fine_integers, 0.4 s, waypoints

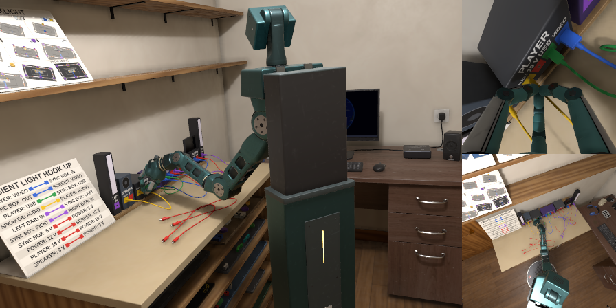R 653 338 886, 43 42 -80, -51 -62 -60, 1, tips 0 -10 152, 7 4 148, -7 4 148. Base. Camera -993 587 1426, 90 -37 -25, -40 -91 -9
65311,33798,88560,-23821,8770,-3612,112,0,-954,15171,740,427,14832,-736,425,14841,0,0,0

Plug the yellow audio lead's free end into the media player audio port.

66126,34618,88553,-23761,8752,-3660,109,0,-1185,15411,-648,-308,13800,704,-341,13797,17,1,2
